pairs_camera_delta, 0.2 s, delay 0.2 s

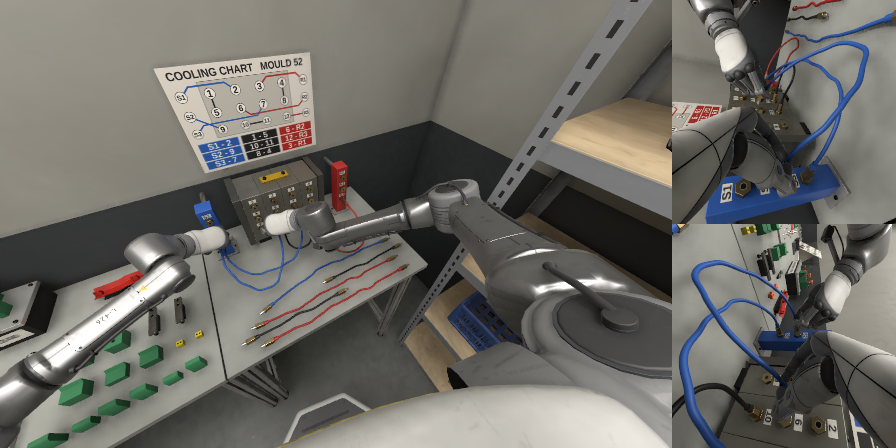R -206 9 781, -28 -4 96, -95 17 -27, 0, tips 18 40 122, 19 62 124, 7 48 69, -12 46 61. L -381 64 733, -34 11 93, -85 38 -36, 0, tips 18 -39 123, 19 -61 124, 7 -48 69, -11 -46 61. Base. Camera 713, 0 -69 -73

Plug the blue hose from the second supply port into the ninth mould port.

R: position x=+0 y=+0 z=+0 thumb thumb_x=+1 thumb_y=+5 thumb_z=-2 index index_x=+1 index_y=-5 index_z=-2 middle middle_x=+0 middle_y=+0 middle_z=+0 ring ring_x=+0 ring_y=+0 ring_z=+0 | L: position x=-2 y=-3 z=+2 grip=+1 thumb thumb_x=+1 thumb_y=-6 thumb_z=-2 index index_x=+1 index_y=+6 index_z=-3 middle middle_x=+0 middle_y=+0 middle_z=+0 ring ring_x=+0 ring_y=+0 ring_z=+0 | base forward=+0 left=+0 turn_left=+0.0
